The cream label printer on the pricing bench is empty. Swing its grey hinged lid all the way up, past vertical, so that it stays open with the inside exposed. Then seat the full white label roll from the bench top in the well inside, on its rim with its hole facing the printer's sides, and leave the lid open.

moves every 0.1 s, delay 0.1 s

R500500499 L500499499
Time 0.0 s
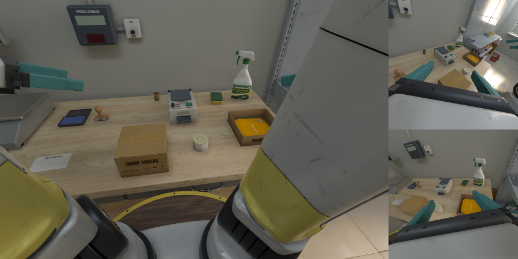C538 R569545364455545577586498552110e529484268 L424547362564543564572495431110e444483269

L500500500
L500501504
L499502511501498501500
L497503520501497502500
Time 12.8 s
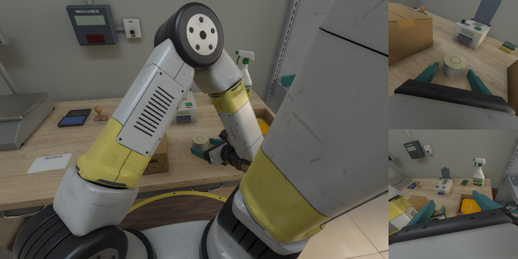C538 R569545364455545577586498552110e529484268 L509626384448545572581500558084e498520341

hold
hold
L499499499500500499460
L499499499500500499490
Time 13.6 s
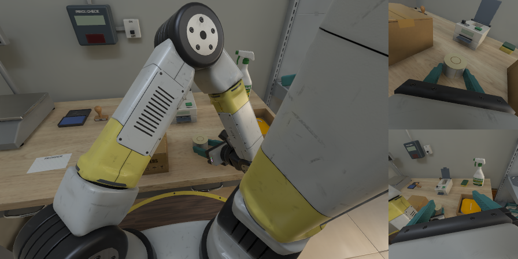C538 R569545364455545577586498552110e529484268 L509625384448545573581500558060e498520341

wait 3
L499485499499498496500
L499470499497496492500
L498463501496494487500
L498463503495493485500
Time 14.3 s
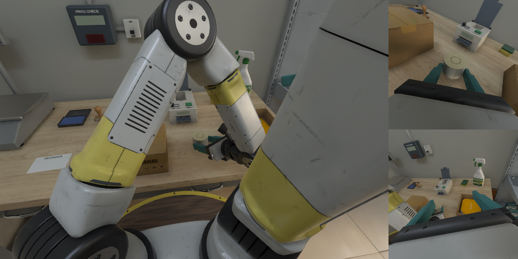C538 R567545363454545576585498553110e528483267 L506619382448550569579497561060e490514337

L497466505495492484500e457472486
L497470507495492483500
L496473511495492483500
L495475515495492484500
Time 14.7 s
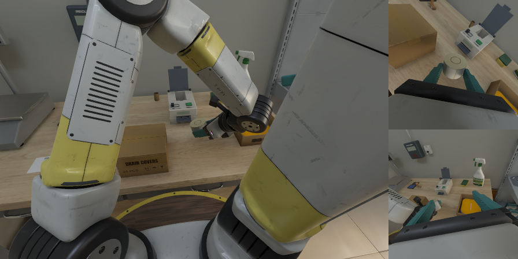C538 R569545364454545577585498552110e529484268 L508605386456567560569483570060e473501332

L493478519495492484500
L492481523495492483500
L490483527495493483500
L489485529495493483500
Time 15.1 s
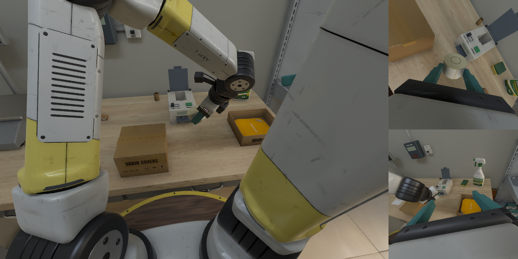C538 R569545364454545577585498552110e529484268 L506595395468581548554474580060e459496327

L488488532495492483500
L488490534495492484500
L488493536495492484500
L487496537495492483500
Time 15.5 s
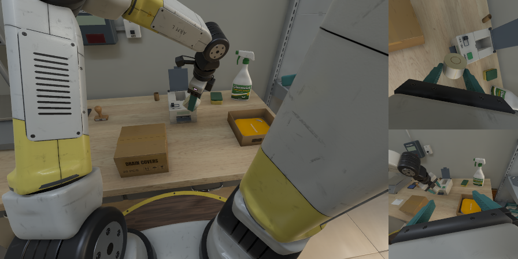C538 R569545364455545577585498552110e529484268 L501590408483590539539470587060e449497329

L487499539495493483500e475521525
L486500540495493483500
L486502540495492483500
L487503539495492484500
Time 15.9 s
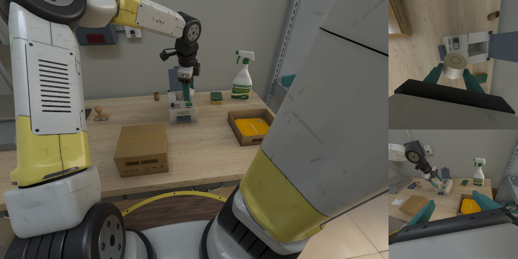C538 R569545363455545577586498552110e529484268 L496589425502595530521470593060e439506339

L488505538495492484500
L488506538496492483500e482539529
L488507537496492483500e480547530
L489508535496492484500e485550529
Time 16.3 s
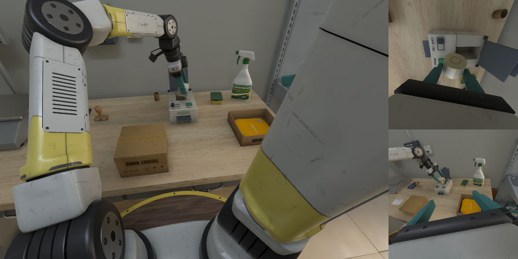C538 R569545363455545577586498552110e529484268 L490591445526594523500477597060e432521351

L491507528496494487500e493541523
L493505519498496491500e498530516
L497501509499498495500
L499500502500499499500
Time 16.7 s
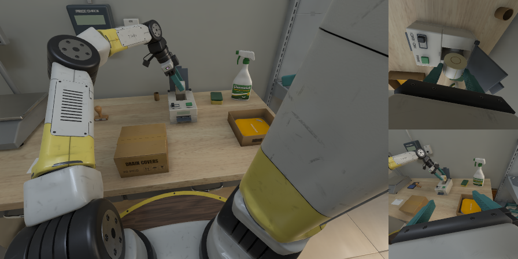C538 R569545363455545577586498552110e529484268 L486595458542589520487484598060e427538361

L500499499
hold
hold
hold
L500507499499500499500
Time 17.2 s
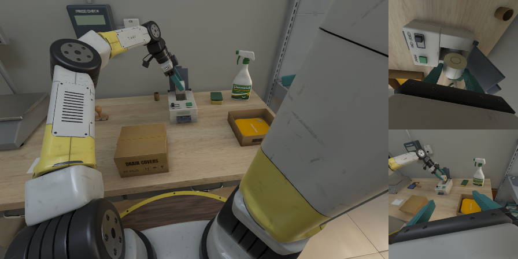C538 R569545363455545577586498552110e529484268 L486595459543588520486484598060e428539362

L500515500498500499500
L500521500497500500500
L500523500497500500500
L500522500498500499500
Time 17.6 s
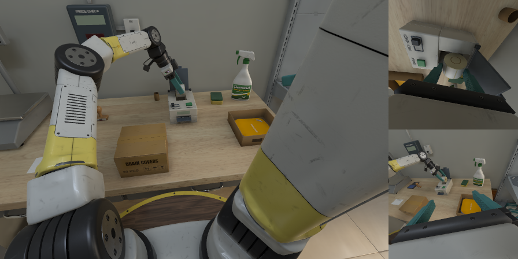C538 R569545363455545577586498552110e529484268 L486600459543588518486487598060e428543364

L499520500498500499500
L499518500
L500515500
L500511500
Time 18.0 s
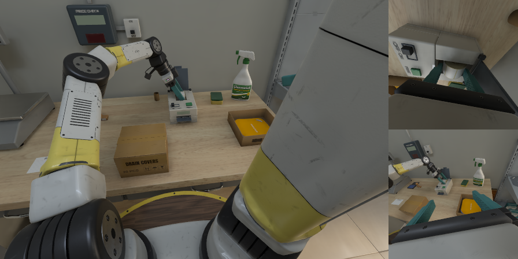C538 R569545363455545577586498552110e529484268 L486611460544589515486491599060e428549366

L499507499
L499506499
L500505499
L500503499
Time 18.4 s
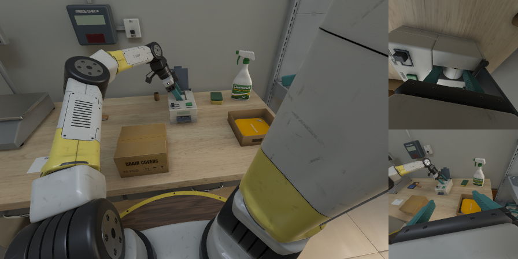C538 R569545363455545577586498552110e529484268 L486615460544589515486491599060e428551366

hold
hold
L499499499499500500514
L500499499499500500503
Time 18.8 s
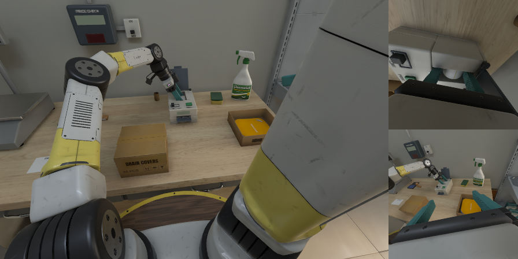C538 R569545363455545577586498552110e529484268 L486616460544589515486491599060e428551366

hold
L500499499
L500498499
L500493498
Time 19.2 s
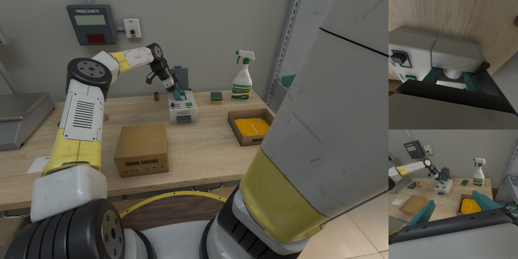C538 R569545363455545577586498552110e529484268 L486616460544589514486492599063e429552367

L500487498
L500480497501500500500
L500474495502500500500
L498466491503500501500
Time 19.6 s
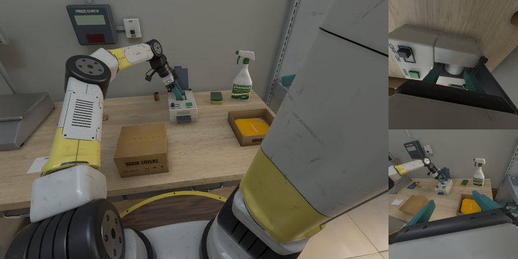C538 R569545363455545577586498552110e529484268 L486611460544589514486491599063e429549366

L496459486505500501527
L491462477507500501500
L486468468508500501500
L485471464508500501500
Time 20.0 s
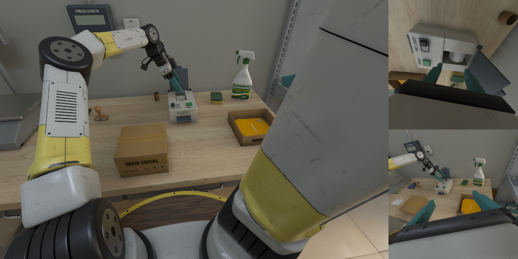C538 R569545363455545577585498552110e529484268 L484595454543588521486483598063e421535357

L485472465508500501500
L486474468507500501500
L488478471506501501500
L491484478505501500500
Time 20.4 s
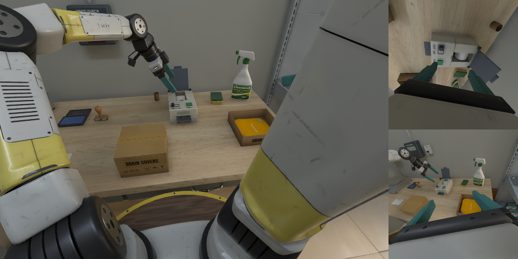C538 R569545363455545577585498552110e529484268 L478583439541585533486471595090e410519339

L494489485503500500500
L498494492
hold
L500499499
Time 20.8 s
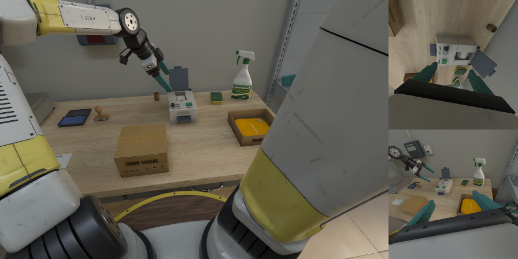C538 R569545364455545577585498552110e529484268 L475578433540584537486466593090e406513330

hold
hold
L500499499
hold
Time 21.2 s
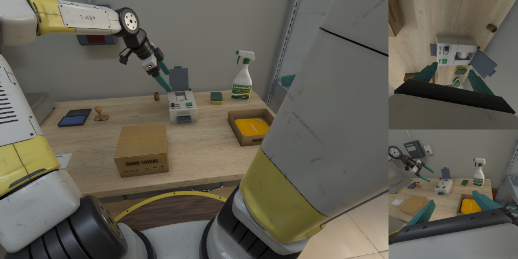C538 R569545363455545577586498552110e529484268 L475578432540584537486466593090e406513330

hold
hold
hold
hold
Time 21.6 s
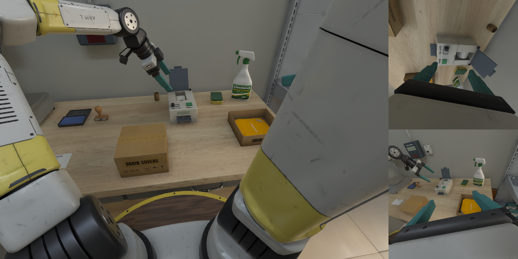C538 R569545363455545577586498552110e529484268 L475578433540584537486466593090e406513330

done
